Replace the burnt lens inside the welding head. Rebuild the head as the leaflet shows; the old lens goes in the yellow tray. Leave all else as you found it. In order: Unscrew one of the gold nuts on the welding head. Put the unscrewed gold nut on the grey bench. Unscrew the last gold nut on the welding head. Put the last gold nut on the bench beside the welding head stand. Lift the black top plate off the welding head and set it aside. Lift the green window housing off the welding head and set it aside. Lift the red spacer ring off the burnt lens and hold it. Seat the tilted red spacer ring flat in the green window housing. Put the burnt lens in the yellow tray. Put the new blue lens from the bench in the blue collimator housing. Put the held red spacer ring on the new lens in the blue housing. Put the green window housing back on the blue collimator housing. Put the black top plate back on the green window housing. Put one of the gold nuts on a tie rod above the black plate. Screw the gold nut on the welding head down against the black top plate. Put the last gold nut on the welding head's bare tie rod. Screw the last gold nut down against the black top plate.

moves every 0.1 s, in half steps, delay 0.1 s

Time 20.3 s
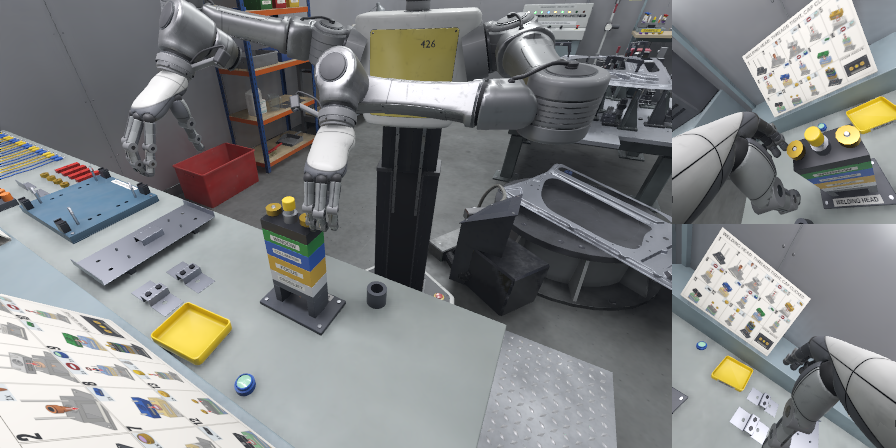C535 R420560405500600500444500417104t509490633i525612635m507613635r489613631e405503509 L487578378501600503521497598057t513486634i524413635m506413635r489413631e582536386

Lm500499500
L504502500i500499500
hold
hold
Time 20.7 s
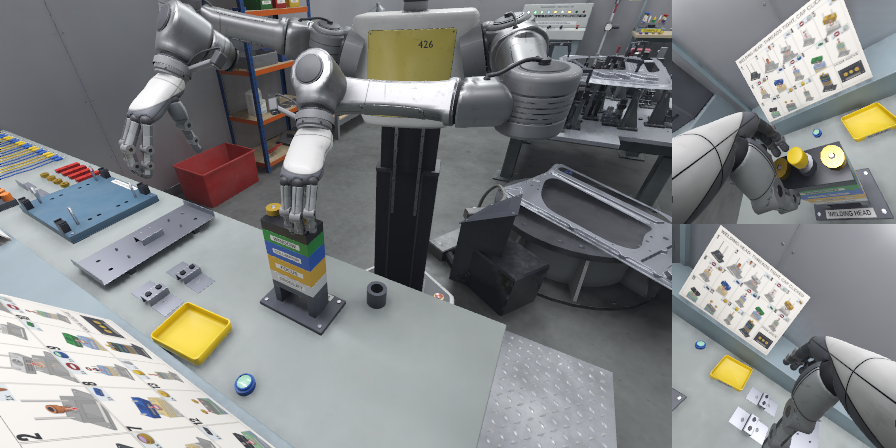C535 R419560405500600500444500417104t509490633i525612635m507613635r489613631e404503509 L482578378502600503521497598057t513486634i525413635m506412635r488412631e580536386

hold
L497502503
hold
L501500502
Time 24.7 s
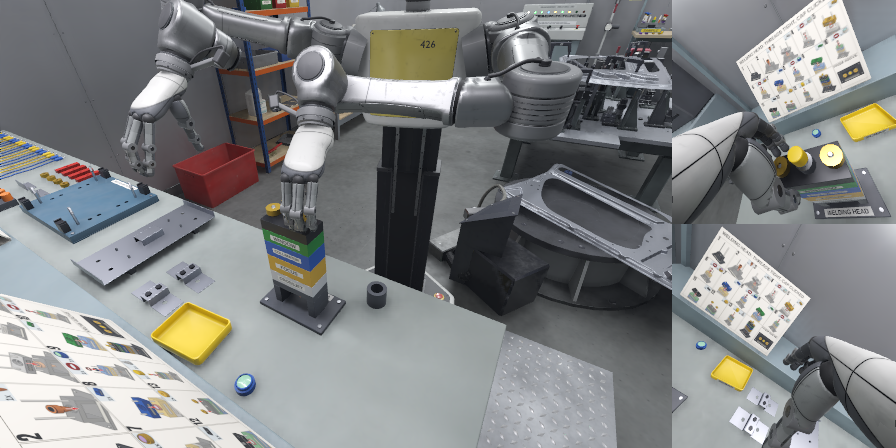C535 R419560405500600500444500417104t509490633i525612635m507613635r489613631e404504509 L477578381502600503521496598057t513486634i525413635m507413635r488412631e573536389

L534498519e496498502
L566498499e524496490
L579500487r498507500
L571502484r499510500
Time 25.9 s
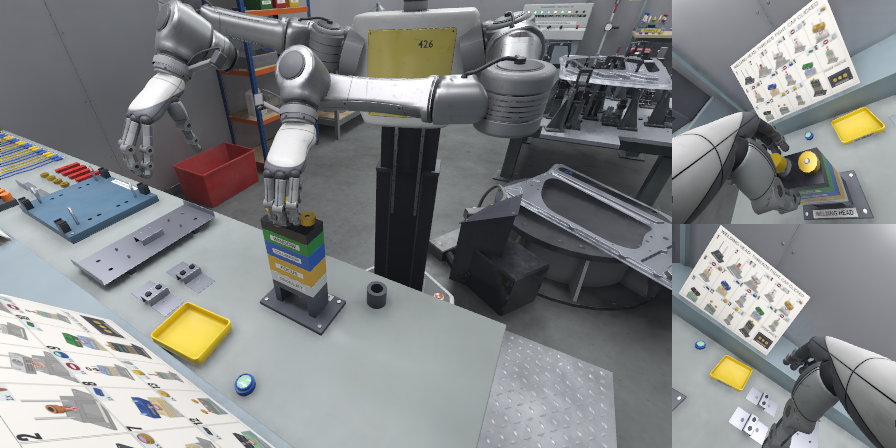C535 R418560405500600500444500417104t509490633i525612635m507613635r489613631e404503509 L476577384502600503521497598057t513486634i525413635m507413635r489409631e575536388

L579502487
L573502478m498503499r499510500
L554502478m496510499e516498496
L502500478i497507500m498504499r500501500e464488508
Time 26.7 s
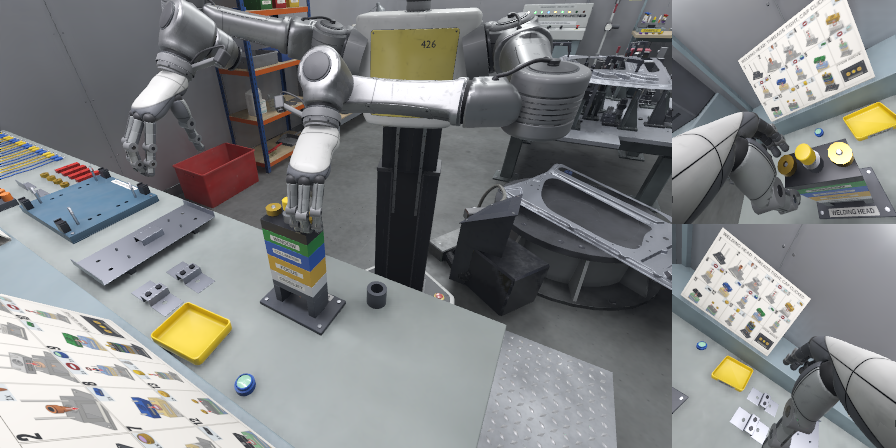C535 R419560405500600500444500417104t509490633i525612635m507613635r489613631e405503509 L483578377502600503521497598057t513486634i525413635m506413635r488412631e581536386

hold
hold
hold
Lt500498500i500502500m500501500r500502500
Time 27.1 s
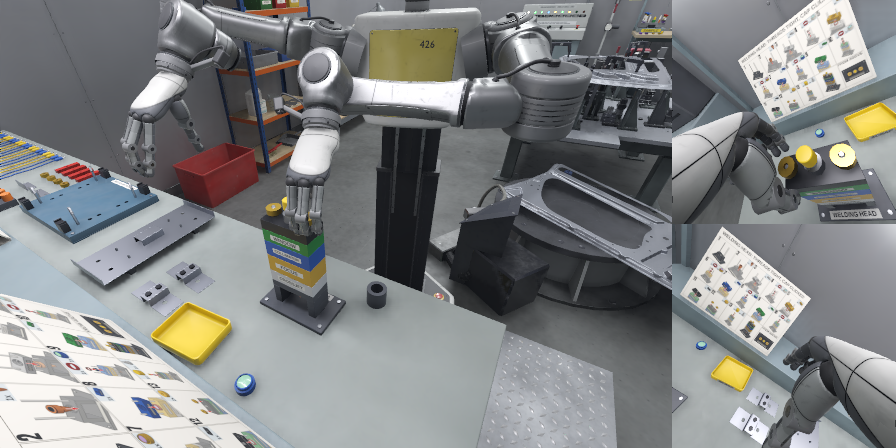C535 R420560405500600500444500417104t509490633i525612635m507613635r489613631e405503509 L485578376501600503521497598057t513486634i525413635m507412635r488412631e582536386

Lt501495500i500505500m500505500r500505500
Lt501492500i500508500m500508500r500508500
Lt502490500i500510500m500510500r500510500
Lt502490500i500511500m500510500r500511500
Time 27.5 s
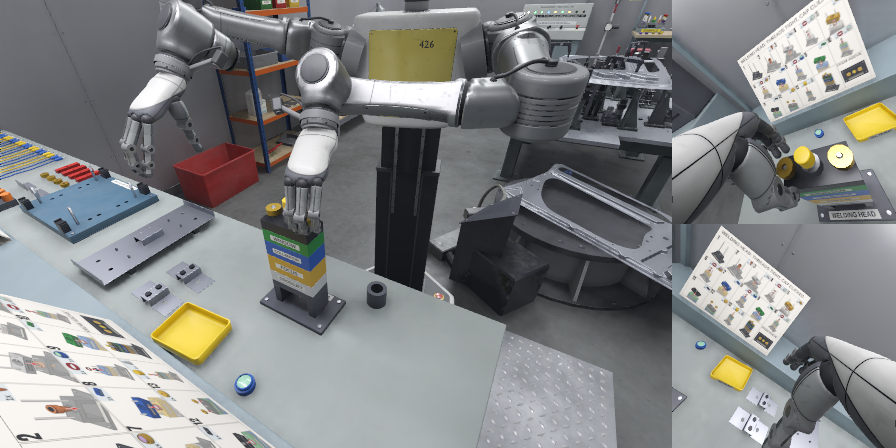C535 R419560405500600500444500417104t509490633i525612635m507613635r489613631e404503509 L484578376501600503521497598044t514480634i525420635m507419635r488419632e582536386

Lt501491500i500511500m500511500r500511500
Lt501491501i500511500m500511501
Lt501491501i500503500m500504501r500505500
Lt500501500i500503499r500505500
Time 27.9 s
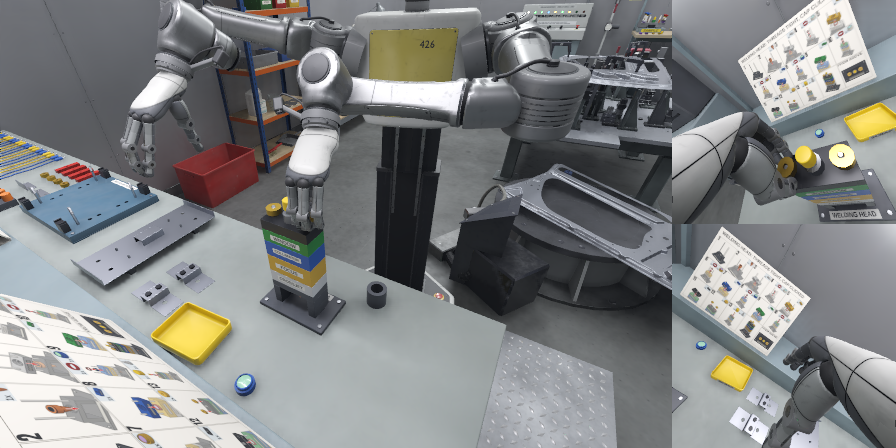C535 R419560405500600500444500417104t509490633i525612635m507613635r489613631e404503509 L484578376501600503521497598023t515470635i525430636m507431636r488431632e582536386

Lt501489496i499509497m500503498r500505500
Lt502477491i498516495m500508496
Lt503469487i497520492m500510495
Lt503470488
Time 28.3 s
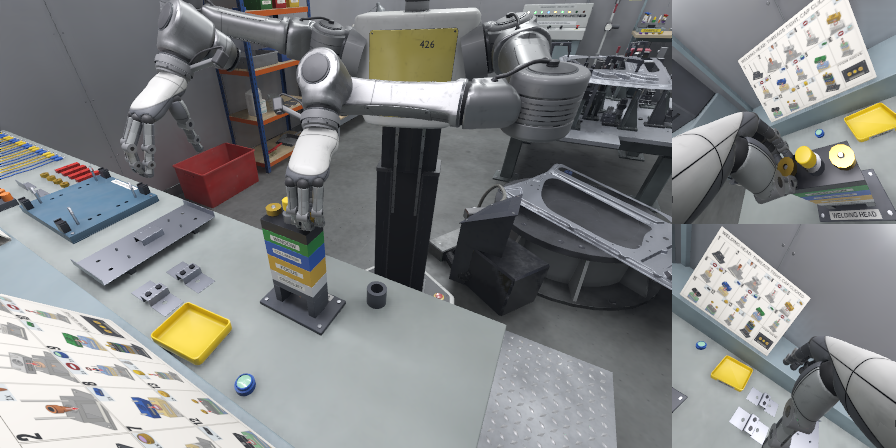C535 R419560405500600500444500417104t509490633i525612635m507613635r489613631e405503509 L484578376501600503521497598020t516468634i525431636m507431635r488436632e582536386

L503498503500494500500t503469488i497522492m499511496r500502500
L505496502500488500500t503469488
L505494502500486500500t503469488
L505492502500486500500t503469487
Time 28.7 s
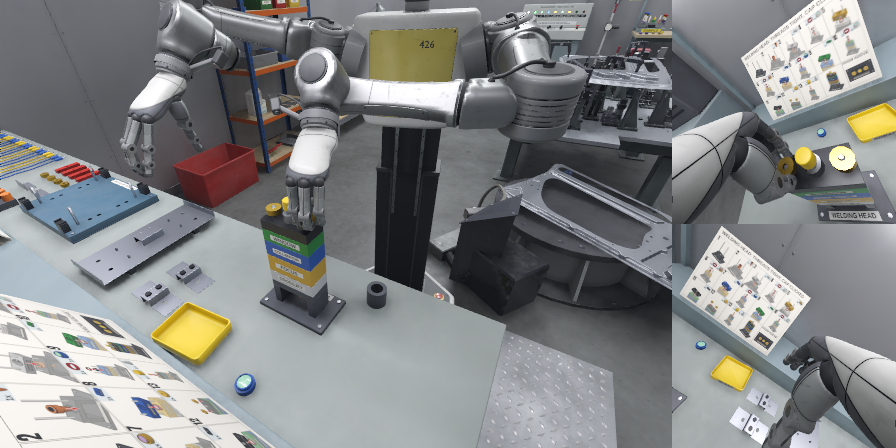C535 R419560405500600500444500417104t509490633i525612635m507613635r489613631e405503509 L484578376501600503514497599020t516468634i525432636m506431635r488438632e580536386

L506488504500486500500t503469487
L506482504500486500500t503469487m500512495
L506480504500486500500t502472490i498520493m500511496e460476512
L505478502500486500500t501478492i498518494m500510496e462464512
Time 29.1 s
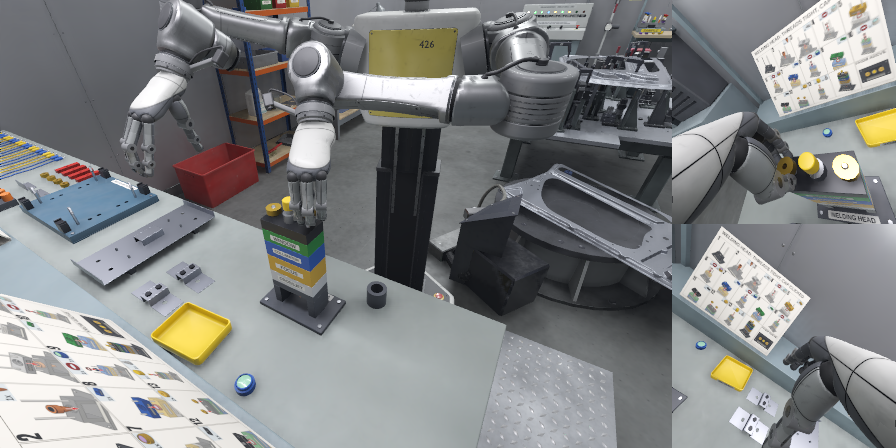C535 R419560405500600500444500417104t509490633i525612635m507613635r489613631e404503509 L484574376501600503504497600020t516467633i525431636m506431636r488438632e578534387

L505478502t502474491i497520493m500511496e463468511
L503484501t502471488i496520492m500512495e467472509
L503492501t502473490i497518493m500511495e472478510
Lt502470488i497520492m500511495e470494510
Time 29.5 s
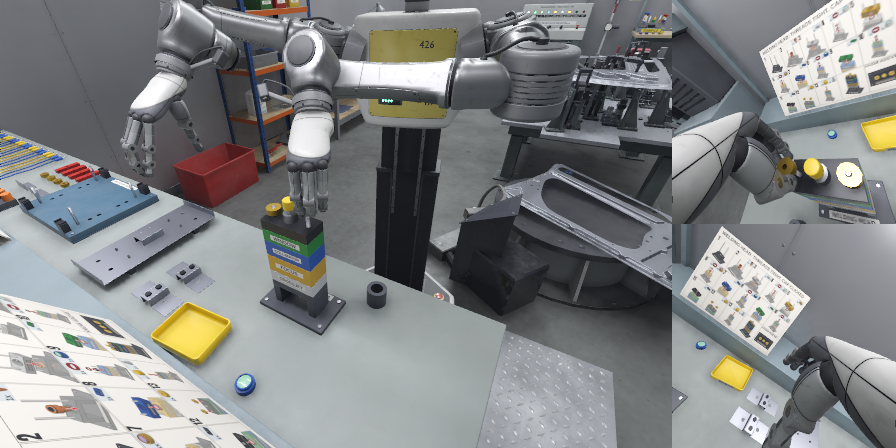C535 R419560405500600500444500417104t509490633i525612635m507613635r489613631e405504509 L484571376501600503500497600020t516468634i525432636m506431636r488438632e577528387

Lt503469487i497521492m500512495
Lt503469487
Lt503469487
Lt502469488
L505500502t502469488
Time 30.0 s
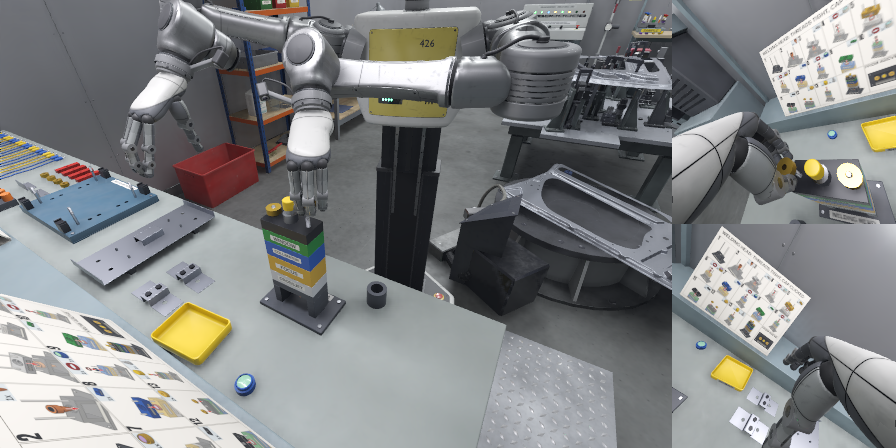C535 R419560405500600500444500417104t509490633i525612635m507613635r489613631e404503509 L484571376501600503500497600020t516468633i524432636m506431635r488438632e577529387

L507500501t502469488
Lt502469488
Lt502469488
Lt502469488
Lt502469488
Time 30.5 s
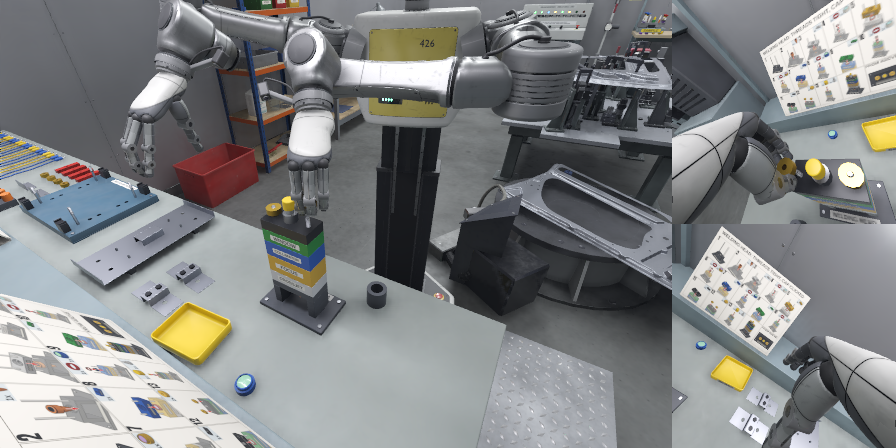C535 R419560405500600500444500417104t509490633i525612635m507613635r489613631e404503509 L485571376501600503500497600020t516468634i524432636m506431635r488438632e577529387

Rt500503501i500497501m500497500r500497500 L509500496500502500500t502469488
Rt501507501i500493501m500493500r500493500 L520500485500506500500t502469488
R512502497500502500500t502510500i500490500m500490500r500490500 L535504468500512500500t502469488
R526504494500504500500t502510500i500490499m500489500r500490500 L549508452501518502500t502469488i498520493
R546508485500508500500t501509499i500491499m500490500r500490500 L555524445501522502500t502469488e549510488
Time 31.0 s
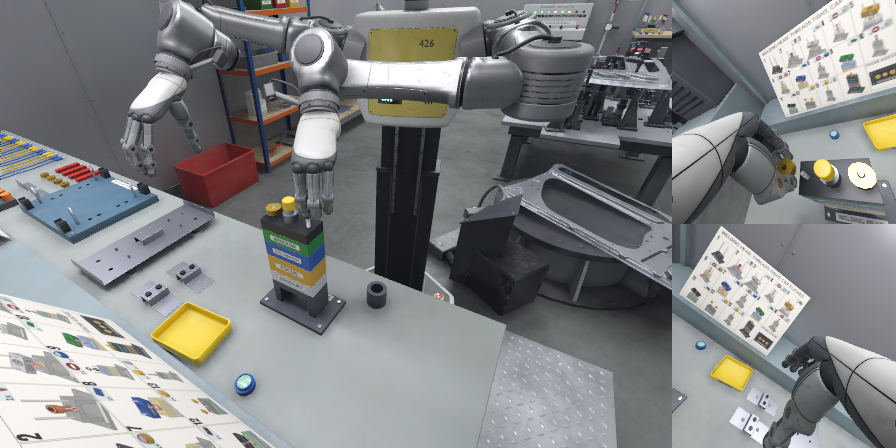C535 R420560404500600499443500418088t510499634i525602636m506604635r489604631e404503507 L489571371501600503507497600020t516468634i525432636m506431635r488438632e586530384

R566512477500514500500t501509500i500491500m500490500r500490500 L552548448500524500500t502469488e546516492
R580518473500518500500t502510500m500490500r500489500 L543570458500526500500t502469488
R587522470501518502500t501505500i500494500m500495500r500495500 L533588469499526503500t502469488
R593524468501520502500t501504500i500495500m500495500r500496500 L528600478499526503500t502469488
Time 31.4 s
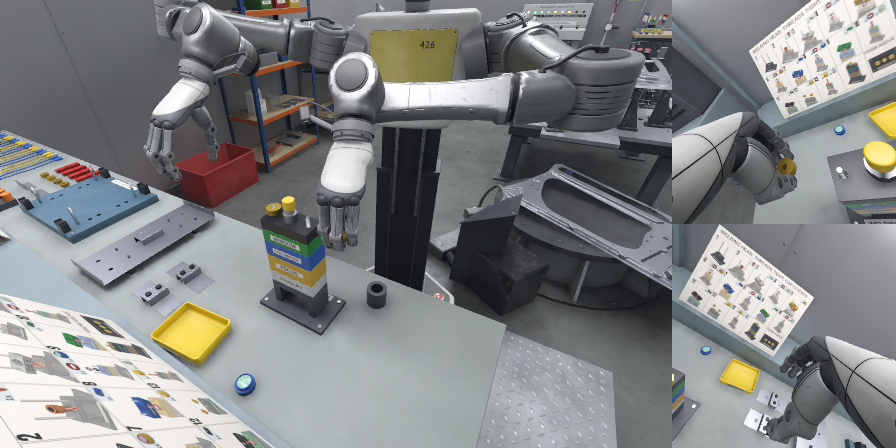C535 R434563399500600499434500425064t512511634i525592635m506591635r489591631e406507491 L499583361502600503526496597019t516468633i525435636m507431636r488438632e601537382

R597524468500520500500t500504500i500497500m500498500e523516410 L527604480500524500500t502469488i497517493m499513494e516554507
R597522468500518500500t501517498i500491499m500494499e529512414 L523604482500522500500t502469488e506552508
R595522469500516500500t500501500i500499500m500499500e537516416 L518604486499520503500t502470488e500556511
R590524471502512499500 L514604492499518503500t502469488e495560513
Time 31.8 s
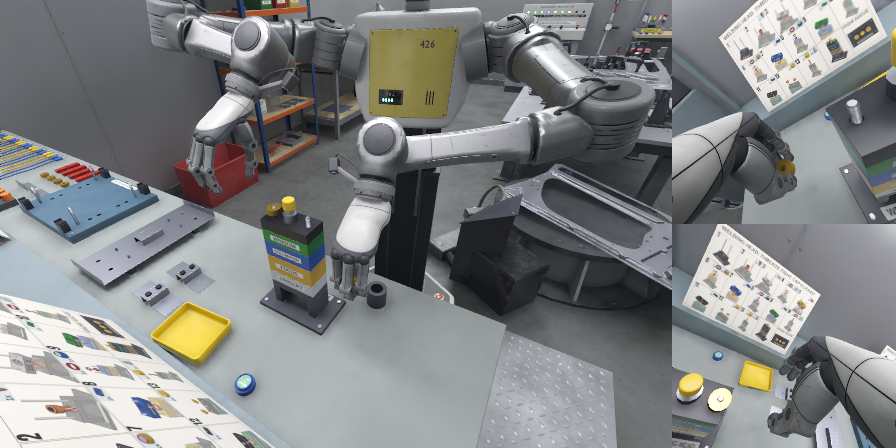C535 R454568392500600499424499435047t514522633i525584635m506586635r489589631e415510468 L503605356503600503542496590018t516468633i525435635m506431635r488438632e608548384

R576526475502510499500 L512600493499516503500t501469488e486556514
R558530483500508500500m500501500 L508594494499512503500t501469488
R535534490 L506582498500508500500t501469488
R518530497500502500500 L503568501500504500500t501469488
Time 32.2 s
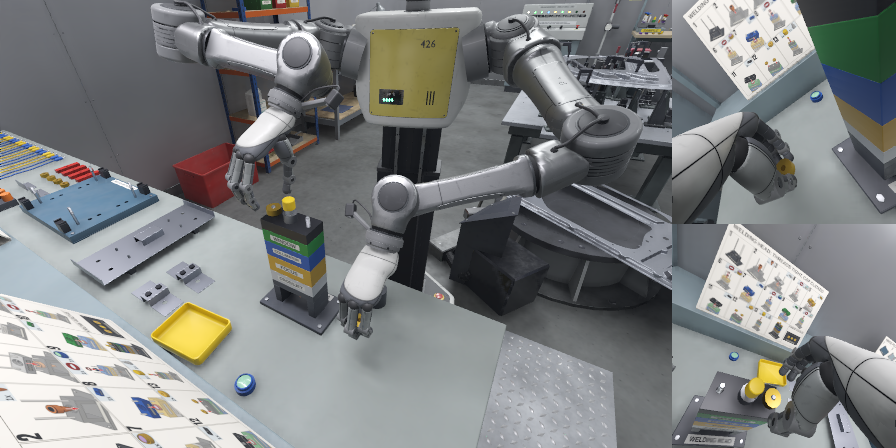C535 R469574387500600500420500441057t513515634i525587635m506587635r489589631e422514455 L505626354502600503552497585018t516468633i525435635m506431635r488438632e609559387

R507520501 L502552504t501469488
R503512503 L503534503t501469488
R504508500 L503520503t501469488
R504504500 L503508501t501469488
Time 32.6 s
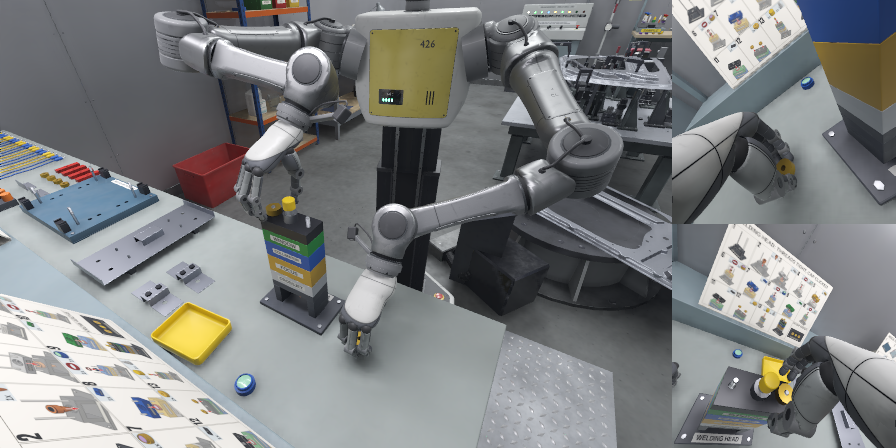C535 R470578387500600500419500441057t513514634i525587635m506588635r489589631e423516453 L505636354503600503553496585018t516468633i525435635m506431635r488438632e608565389

Lt501470488
Lt501470488
Lt501469488
Lt501469488
R498500522 Lt500484495i499509497m500507497
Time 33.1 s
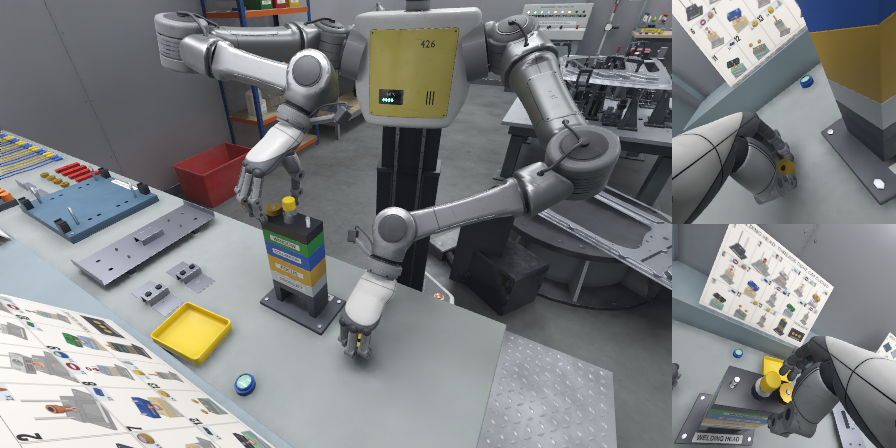C535 R470579386500600500419500441057t513514634i525587635m506588635r489589631e423516453 L505636354502600502553497585018t516468633i525435635m506431635r488438632e608565389

R487500557 Lt500501500i500501500m500501500
R493500557 Li500499500m500499500r500499500
R519502520
R543502478 L504496500t500499500i500499500m500499500r500498500
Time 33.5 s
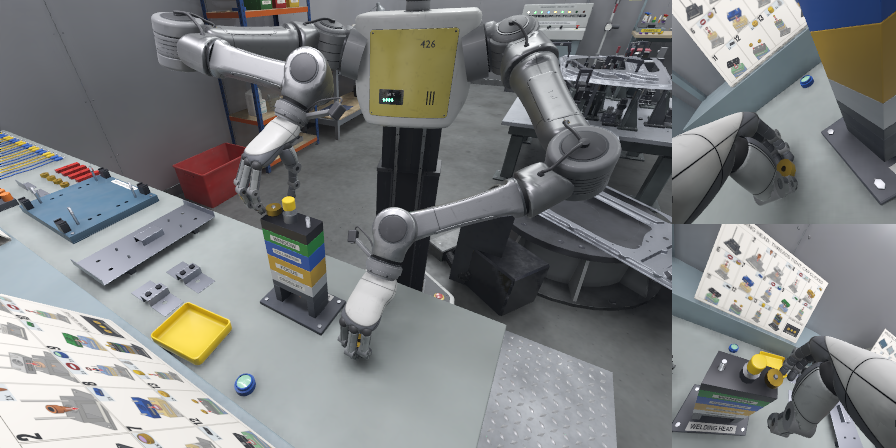C535 R468578395500600499419499441057t513514634i525588635m506588635r489589631e420516458 L505636354502600502553497585023t515470634i526433636m506429636r488438632e608565389

R555502449e528504463 L506490498t500500499i500499500m500499500r500498500
R553502439i502494500e529504464 L507474497t499504500i500495500m500495500r500494500e484478492
R541500446i501496500e521506476 L513452499t499508500i499490500m500491500r500489500e490464487
R507498475i500499500m501495500 L522432500t498510501i499488500m500490500r500489500e500456485
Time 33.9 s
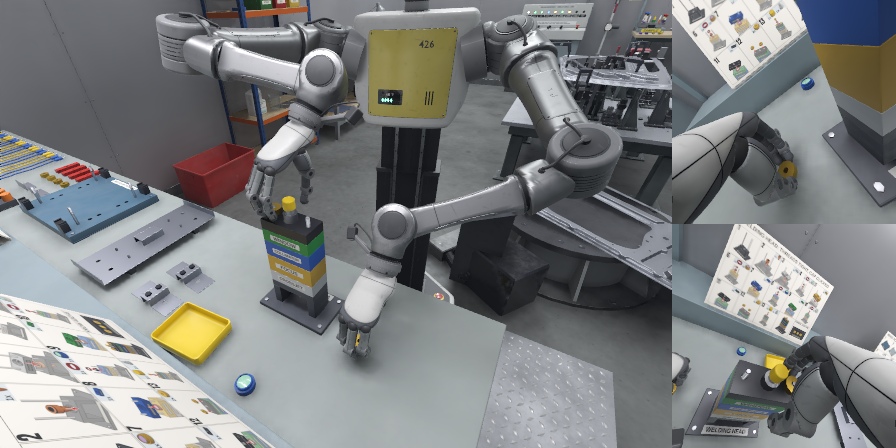C535 R477579385500600500419500441058t513514634i525588635m506589635r488593632e428517447 L506632353502600502553497585028t515472633i526430636m506426636r488433632e610560387

R461498516m500499500r501495500 L530424500t498510501i500488500m501490500r500487500e509452485
R443500550497500499500r500499500 L538420497t498510500i500489500m501490500r500486500e518446486
R454502573 L546418492t498510500i500489500m500490500r500485500e525442487
R488502559 L556418488i500491500m500493500r500489500e533442491
